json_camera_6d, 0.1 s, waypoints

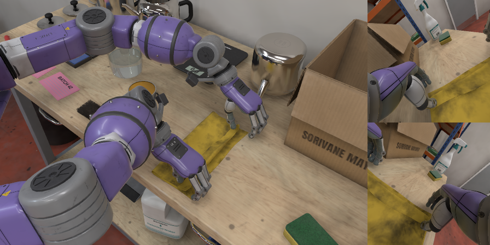R 15 137 784, 9 74 66, 83 31 -47, 41, tips 15 19 125, 21 74 126, 4 75 125, -13 75 122. L 155 16 903, 9 75 66, -80 -34 50, 40, tips 15 -19 124, 21 -74 126, 4 -75 125, -13 -75 121. Camera 1572, -1 -71 -70
{"right": {"position": [0.015, 0.137, 0.784], "rotation": [0.551, -0.592, 0.588, 0.829, 0.308, -0.466], "gripper": 0.041, "thumb": [0.015, 0.019, 0.125], "index": [0.021, 0.074, 0.126], "middle": [0.004, 0.075, 0.125], "ring": [-0.013, 0.075, 0.122]}, "left": {"position": [0.155, 0.016, 0.903], "rotation": [-0.594, 0.571, -0.567, -0.799, -0.336, 0.499], "gripper": 0.040, "thumb": [0.015, -0.019, 0.124], "index": [0.021, -0.074, 0.126], "middle": [0.004, -0.075, 0.125], "ring": [-0.013, -0.075, 0.121]}}

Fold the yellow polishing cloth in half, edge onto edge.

{"right": {"position": [0.016, 0.137, 0.783], "rotation": [0.551, -0.592, 0.588, 0.829, 0.308, -0.466], "gripper": 0.041, "thumb": [0.015, 0.019, 0.125], "index": [0.021, 0.075, 0.126], "middle": [0.004, 0.075, 0.125], "ring": [-0.013, 0.075, 0.122]}, "left": {"position": [0.154, 0.016, 0.902], "rotation": [-0.594, 0.571, -0.567, -0.799, -0.336, 0.499], "gripper": 0.041, "thumb": [0.015, -0.018, 0.125], "index": [0.021, -0.074, 0.126], "middle": [0.004, -0.075, 0.125], "ring": [-0.013, -0.075, 0.121]}}
